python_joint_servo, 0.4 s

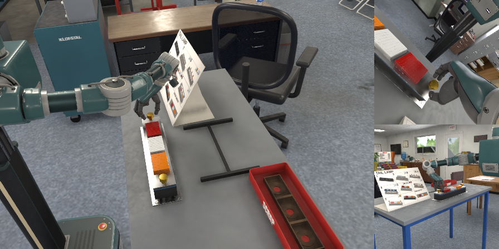R joints 80 -10 -93 50 109 -110 -135, 468 137 93, -1 2 -100, -95 -32 0, 38, tips 15 20 124, 24 73 125, 6 74 125, -10 40 66, -22 39 59. Torso joints 728. Base. Camera 548 -892 828, 5 78 -62, 99 -11 -5
arm.servo_j([1.402, -0.178, -1.622, 0.867, 1.908, -1.915, -2.364])
arm.gripper.move(0.038)
arm.move_thumb(0.015, 0.020, 0.124)
arm.move_index(0.024, 0.073, 0.125)
arm.move_middle(0.006, 0.074, 0.125)
arm.move_ring(-0.010, 0.040, 0.066)
arm.move_little(-0.022, 0.039, 0.059)
torso.move(0.728)
base.move(0.000, 0.000, 0.000)

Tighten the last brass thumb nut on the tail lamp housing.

arm.servo_j([1.447, -0.264, -1.723, 0.884, 1.764, -2.008, -2.782])
arm.gripper.move(0.039)
arm.move_index(0.024, 0.074, 0.125)
arm.move_middle(0.006, 0.075, 0.125)
arm.move_little(-0.021, 0.039, 0.059)
